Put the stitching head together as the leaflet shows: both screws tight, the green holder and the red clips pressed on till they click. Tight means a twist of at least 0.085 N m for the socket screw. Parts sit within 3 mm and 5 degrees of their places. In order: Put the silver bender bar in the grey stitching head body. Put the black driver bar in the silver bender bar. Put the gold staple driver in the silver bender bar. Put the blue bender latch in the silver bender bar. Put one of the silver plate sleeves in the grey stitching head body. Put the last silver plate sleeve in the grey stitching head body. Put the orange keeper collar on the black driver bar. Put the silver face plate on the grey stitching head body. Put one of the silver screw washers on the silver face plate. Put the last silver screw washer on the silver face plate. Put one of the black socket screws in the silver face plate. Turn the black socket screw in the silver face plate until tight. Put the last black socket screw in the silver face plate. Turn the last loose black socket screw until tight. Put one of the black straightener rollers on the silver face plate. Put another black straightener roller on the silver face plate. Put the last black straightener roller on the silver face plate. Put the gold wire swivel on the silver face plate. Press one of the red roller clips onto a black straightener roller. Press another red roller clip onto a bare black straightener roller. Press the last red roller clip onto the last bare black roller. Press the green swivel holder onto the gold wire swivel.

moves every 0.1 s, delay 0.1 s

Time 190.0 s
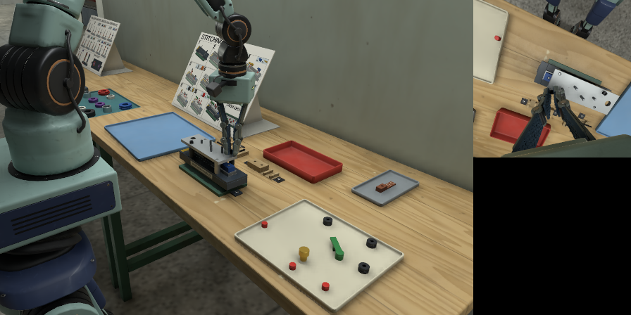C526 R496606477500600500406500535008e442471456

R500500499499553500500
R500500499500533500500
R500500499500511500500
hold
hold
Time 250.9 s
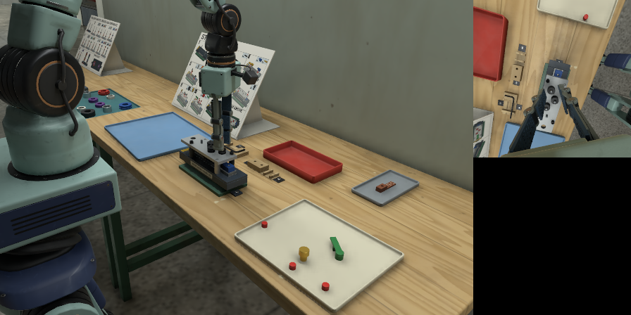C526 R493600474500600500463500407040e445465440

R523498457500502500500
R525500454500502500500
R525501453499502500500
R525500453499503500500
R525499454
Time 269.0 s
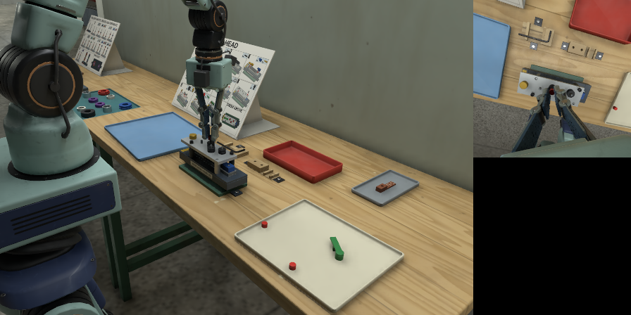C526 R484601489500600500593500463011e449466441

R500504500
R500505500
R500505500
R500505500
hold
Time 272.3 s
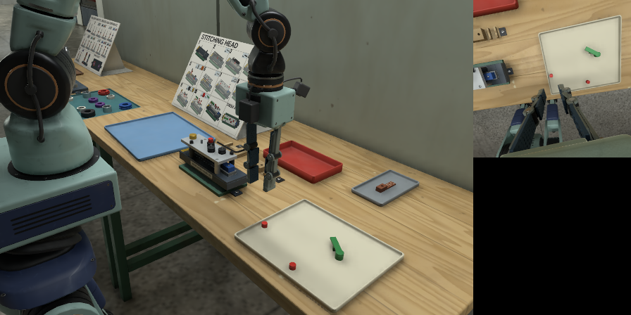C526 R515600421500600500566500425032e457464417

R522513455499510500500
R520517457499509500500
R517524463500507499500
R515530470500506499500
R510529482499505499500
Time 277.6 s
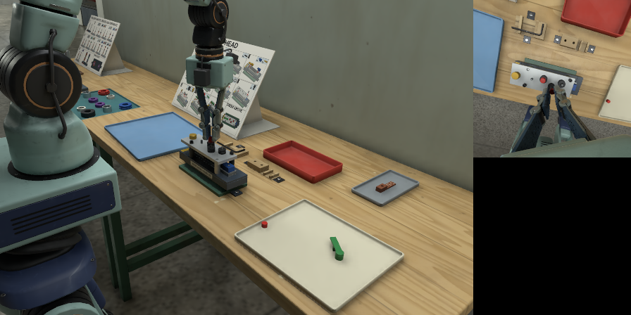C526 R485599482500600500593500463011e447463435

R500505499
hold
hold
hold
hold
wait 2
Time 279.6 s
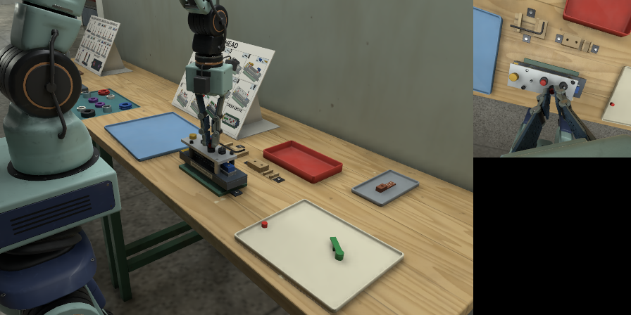C526 R485602482500600500593500463011e449465438

R501501500500500500509
hold
R500501500
hold
hold
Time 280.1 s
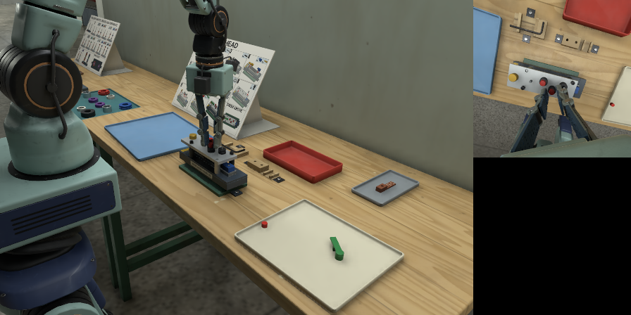C526 R485603482500600500593500463021e449465438

hold
R502493498500501500512
R504486494500505500500
R512487480500515500500
R520493466500525500500
R524498462500532500500
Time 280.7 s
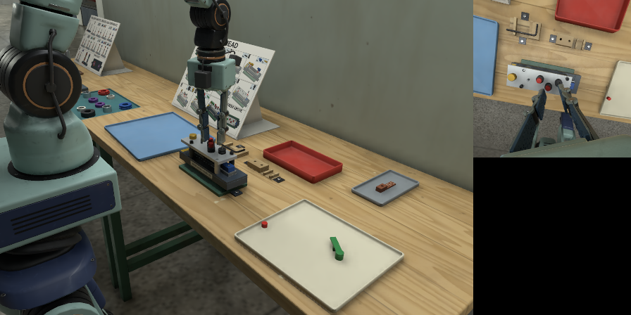C526 R487598478500600500588500453033e447463434

R524500462500536500500
R523502463499538500500
R521503465499538500500
R519503467500537500500
R519502469500537500500
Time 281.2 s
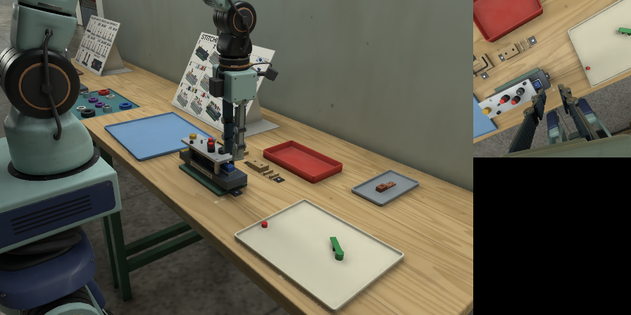C526 R500599457500600500539500408033e448462429

R519503469499537500500
R520505468499538500500
R520509468500538499500
R518515469500537499500
R516524471499536500500
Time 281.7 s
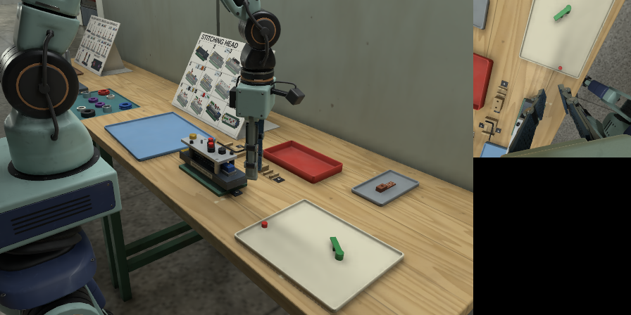C526 R510601439500600501468501405033e454464428

R515531477499532500500
R510532486499525499500
R504529493500517499500
R500520498500509499500
R500512500
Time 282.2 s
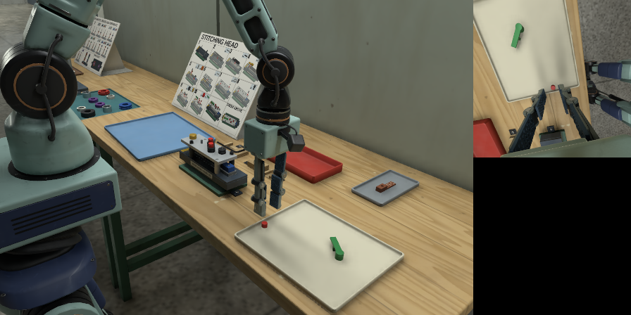C526 R516617428500600500423500436033e469473432

hold
R500501500500500500500
hold
hold
hold
R498507500
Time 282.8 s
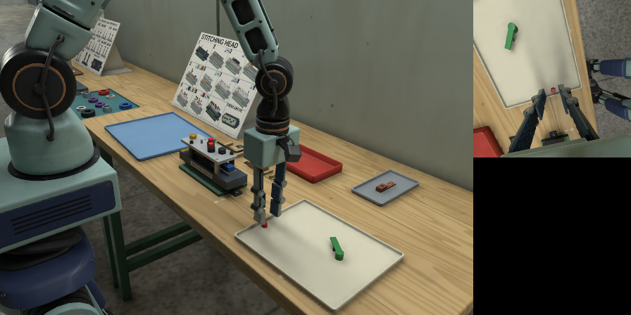C526 R516620428500600500421500438033e471475433

R497513501
R498514501
R499510501
R500505500
hold
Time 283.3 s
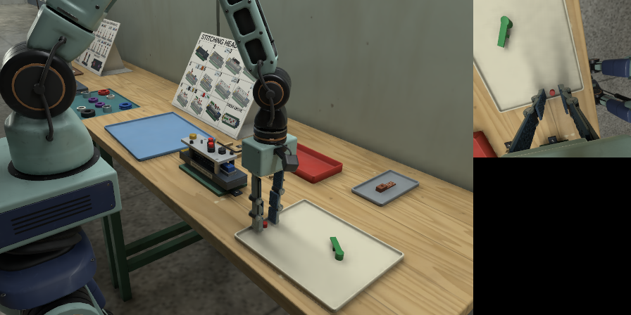C526 R515625428500600500421500438033e474478433

hold
R500500500500500500474
R500500500
hold
hold
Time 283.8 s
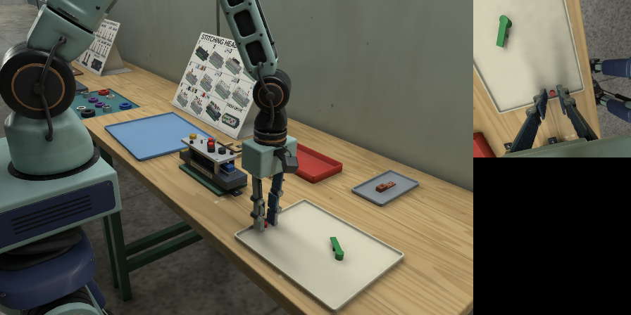C526 R515626428500600500421500438019e475478433

hold
hold
hold
hold
R500491500
R500480501
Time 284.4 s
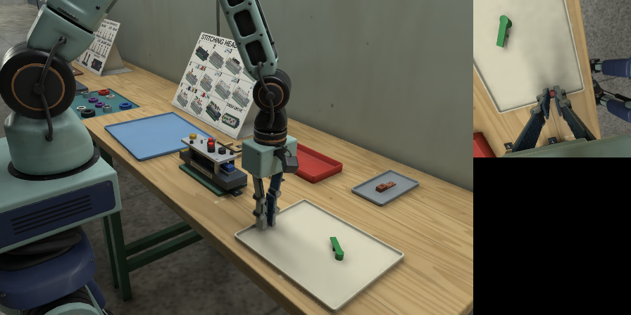C526 R515625428500600500421500438012e475478433

R498468502500497500500
R496460505500494500500
R492458514500492500500
R487461525500490501500
R483470536499488501500
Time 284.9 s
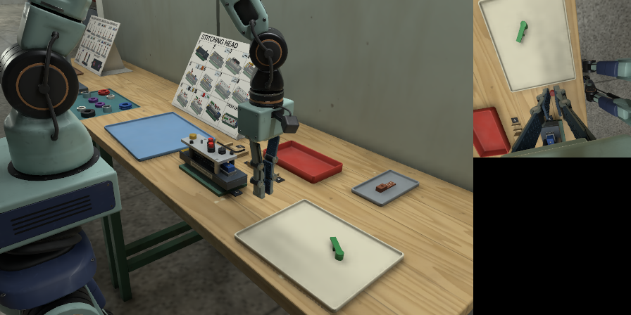C526 R513606433501600500428501431012e460468431

R481480543499487501500
R479488546500486500500
R478494546501486500500
R478498545500487501500
R480499545500488501500
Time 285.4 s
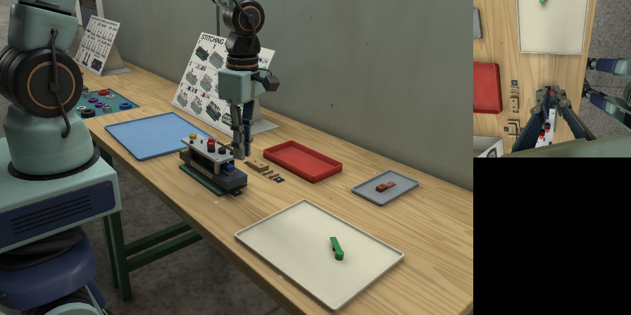C526 R502597456501600500448500415012e447463434

R481500543501490500500
R482501539501492500500
R486504530501494500500
R490507521501496500500
R495508510
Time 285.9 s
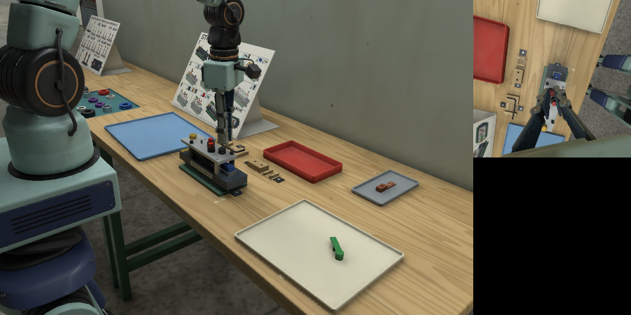C526 R493598477501600499462500408012e444464441

R499507502
R500504499
hold
hold
hold
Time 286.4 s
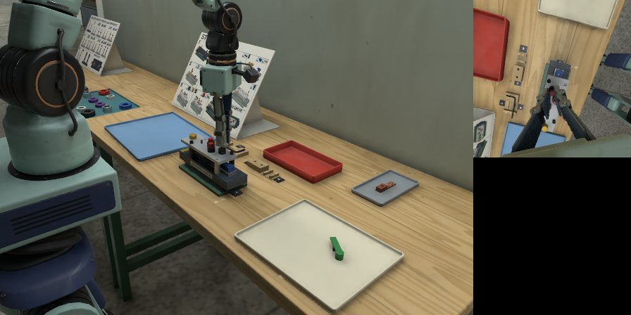C526 R492601478501600500462500407012e445465443

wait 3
R500501500500499500500
R500502500
R500503500
R500504500
R500504500
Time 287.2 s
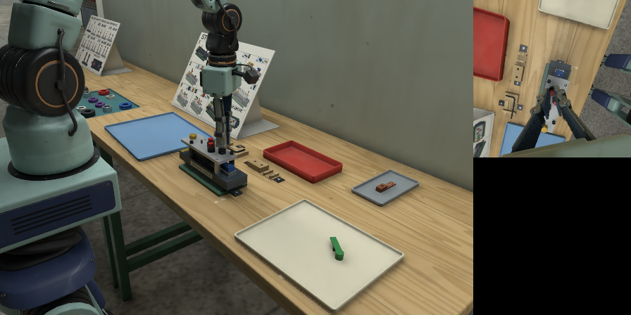C526 R492602478501600500463500407012e445466443

R500504500
R500505500
R500506500
hold
hold
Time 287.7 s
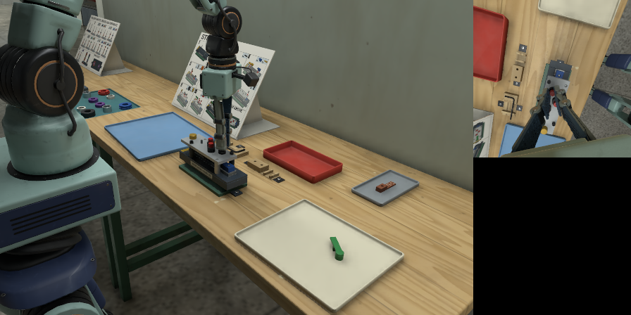C526 R492603478501600500463501407012e446466444

hold
R500504500
R500503499500500500515
R500502499500500500509
hold
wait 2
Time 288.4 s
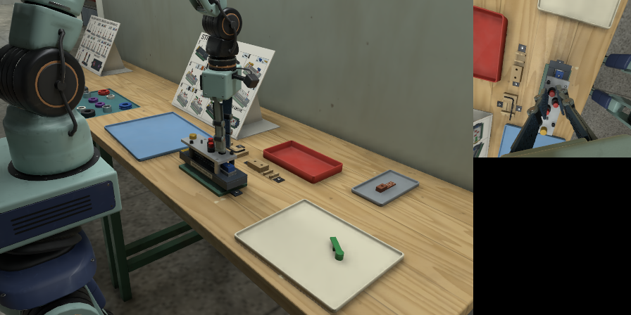C526 R492603478501600500463500407021e446466444

hold
R501493499500500500515
R504486495500501500500
R514488482500505500500
R526494469500509501500
R532499460500513501500
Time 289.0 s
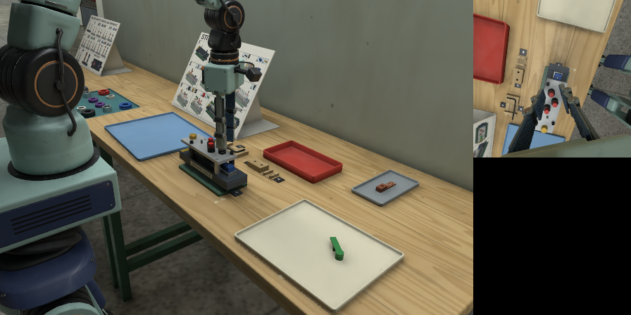C526 R495599474501600500460501408036e445465441

R533500457499515500500
R532500456499517500500
R533499456500518500500
R534499456500520499500
R533500456499521499500
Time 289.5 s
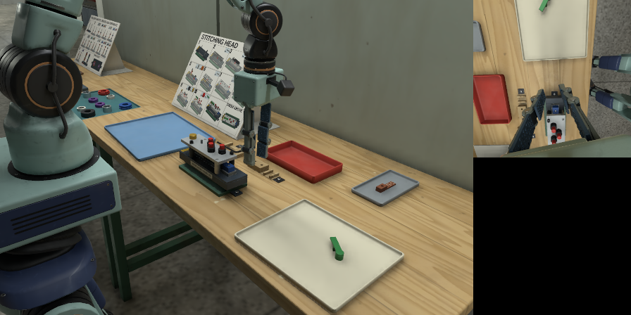C526 R513599451500600500435500424036e453466436

R535500457499521500500
R537501457500521500500
R536503457500520499500
R532505458499519499500
R532509458499519499500
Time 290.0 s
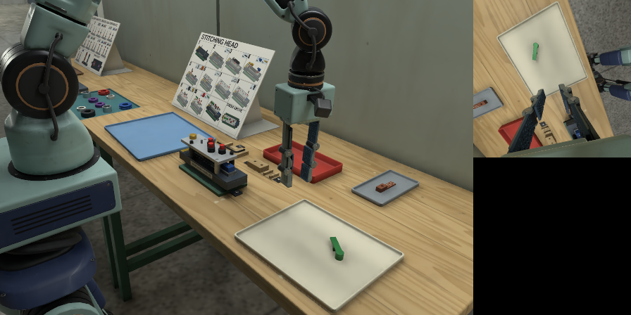C526 R533599425500600500409500459036e469473432

R532515459500518499500
R529523464500516499500
R523528471500513499500
R514529482500509499500
R506527491499506499500
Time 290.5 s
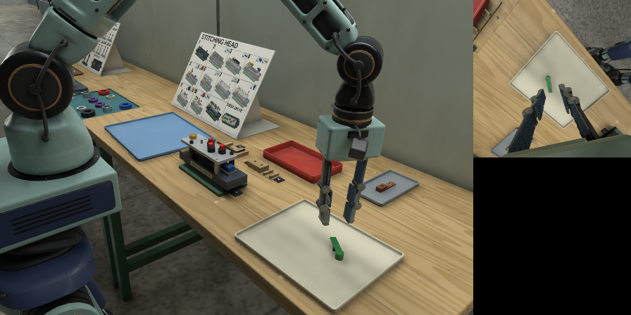C526 R547609407500600500401500486036e483484428

R502518497499503499500
R500511500
R500505500
hold
hold
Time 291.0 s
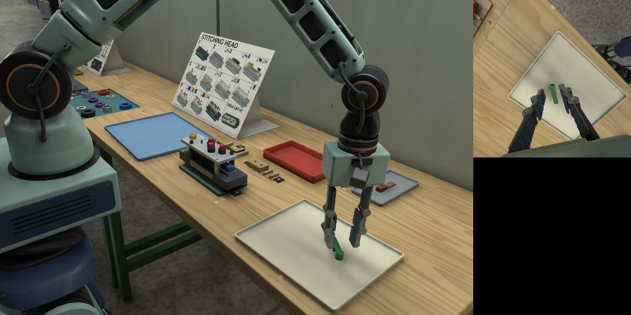C526 R549618404500600500400500492036e488489427

hold
hold
R500508499500501500500
R500514498
R500514499
R500509500
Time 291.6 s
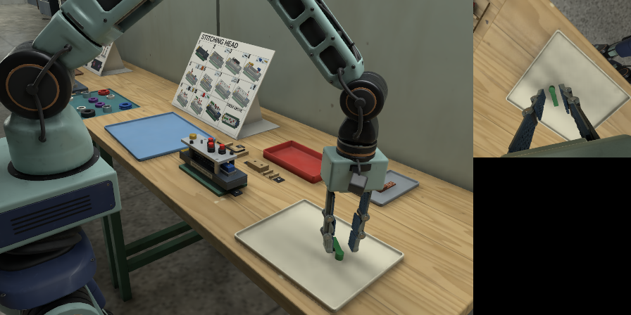C526 R549622404500600500400500492036e490492427

R500505500
hold
hold
R500499500500500500472
hold
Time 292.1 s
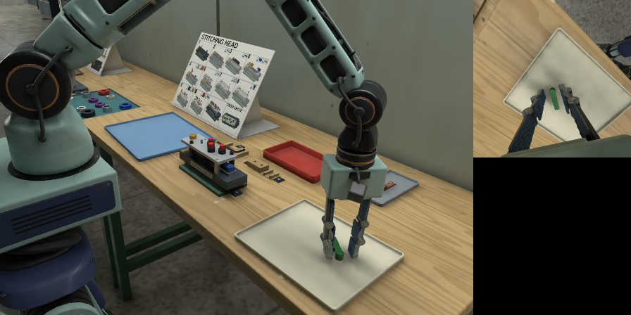C526 R549624404500600500400500492036e491492427

hold
hold
hold
hold
hold
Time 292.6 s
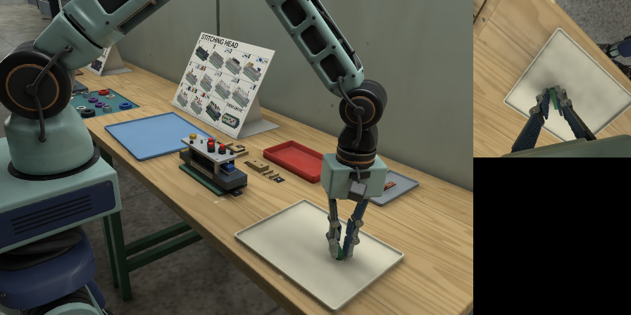C526 R549624404500600500400500492014e491492427

hold
R500490500
R499478501
R495465506500499500500
R490458513500496500500
R482460523500495501500
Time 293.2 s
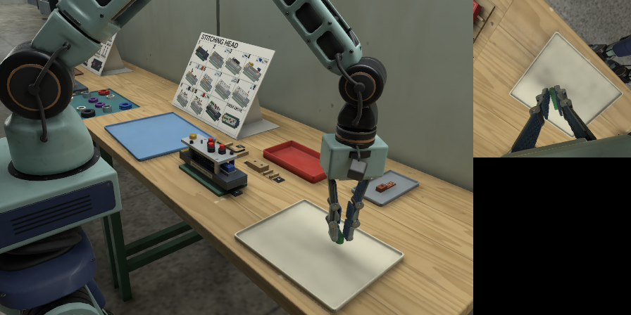C526 R548612405501600500400501491014e486487428

R475468532500494501500
R470477538500493501500
R467484540500492501500
R466490541500492501500
R465493542500492501500
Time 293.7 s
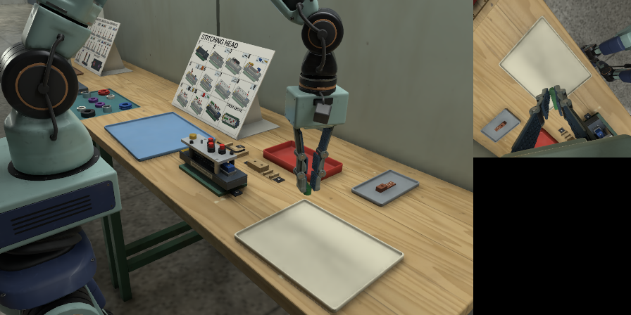C526 R531598426501600500403501476014e464471434

R465496543500491501500
R465498544500491501500
R466499544500491501500
R466500544501491501500
R466500542501491500500
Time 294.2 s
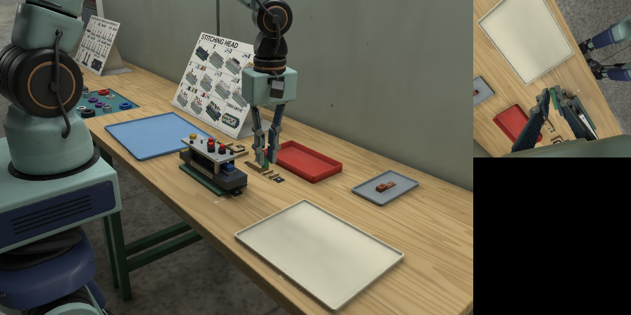C526 R512596451500600499408500460014e450465438

R465500542500491500500
R466499542500492501500
R466500543500492501500
R467500544501492501500
R467500544501493500500
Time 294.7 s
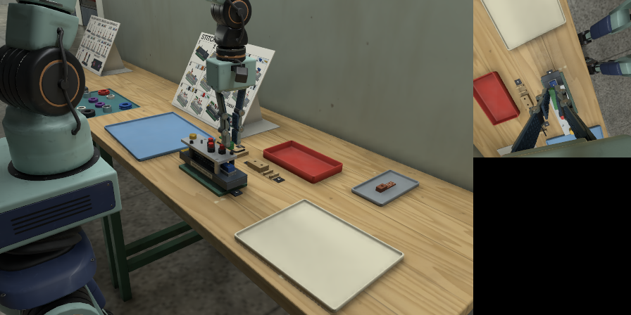C526 R495596472501600499415500447014e442464441

R468499542501494500500
R470499537501495501500
R476502528500496501500
R483506521500497500500
R491510511
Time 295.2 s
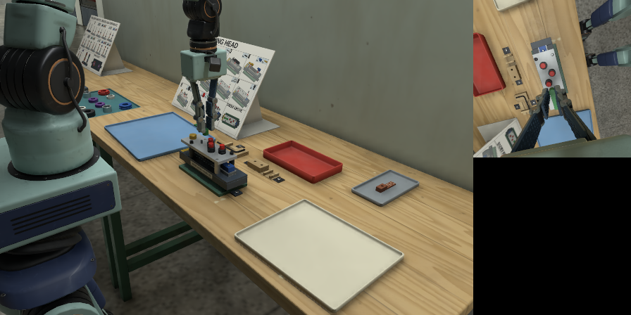C526 R479597491500600499421500439014e436465447

R498511503
R500507499
hold
R500500500
hold
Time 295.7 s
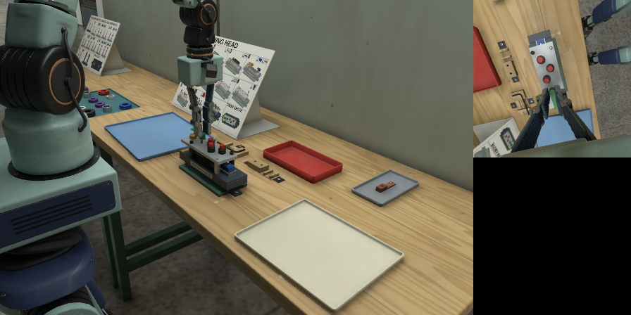C526 R478600493500600500421500438014e436466450

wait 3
R499500500
R498501500
R498503500
R499505499
R500508500
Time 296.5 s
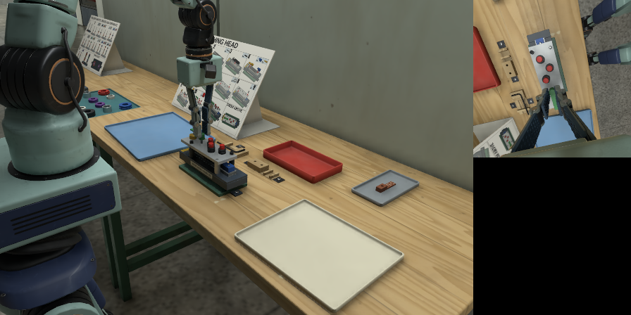C526 R477601493501600500421500438014e436467451

R500511500
R500511500
R500511500
R500509500
hold
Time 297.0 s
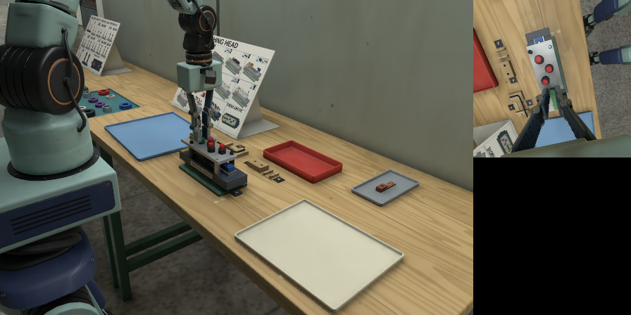C526 R477604493501600500421500438014e437468452

hold
R500504500
R499501500500500500514
R499500500500500500509
hold
hold
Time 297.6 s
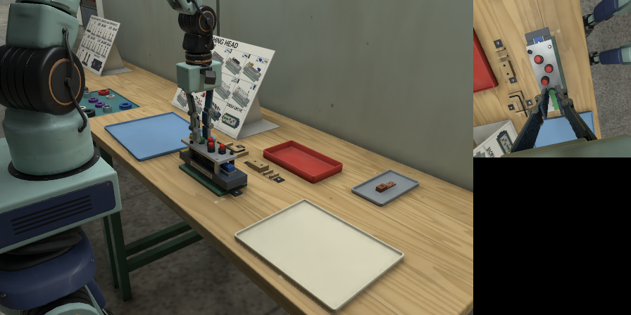C526 R477604493501600500421500438023e437468452

hold
hold
R501492500500500500536
R501482499
R499470498
R498462497
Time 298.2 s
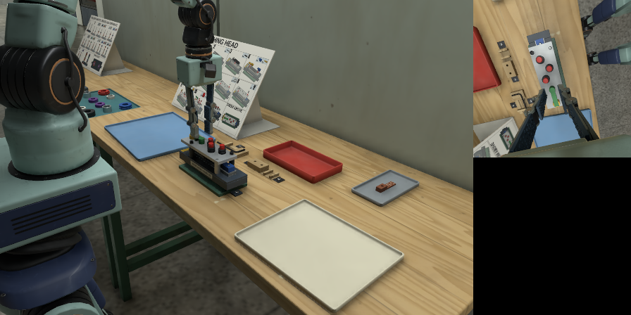C526 R477599492501600500421500438036e435466450

R496463495
R495470493
R495482492
R495492493
R497499496
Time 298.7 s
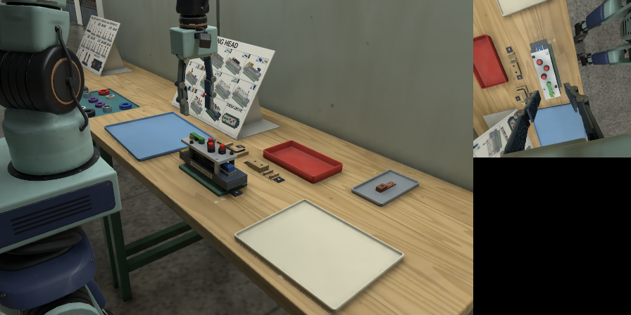C526 R475583489501600500421501438059e430460436

R499500499
hold
hold
hold
hold
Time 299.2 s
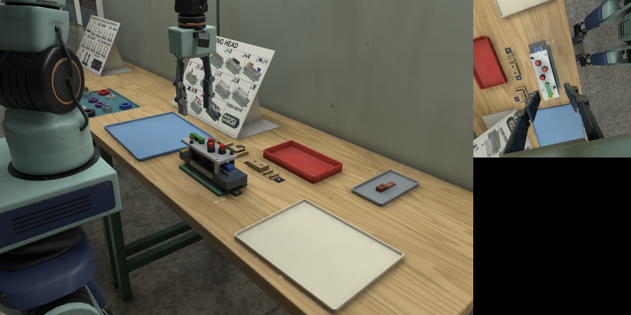C526 R474583488501600500421500438059e430460435

hold
hold
hold
hold
hold
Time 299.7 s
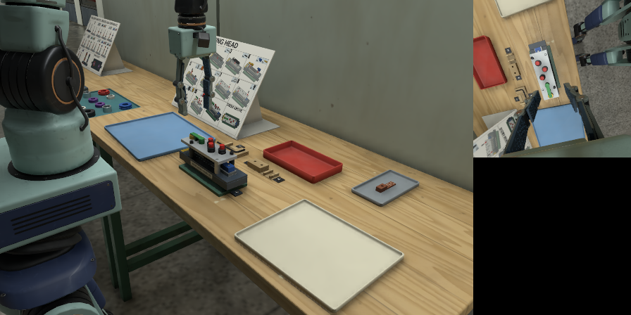C526 R474583488501600500421500438059e430460435

done
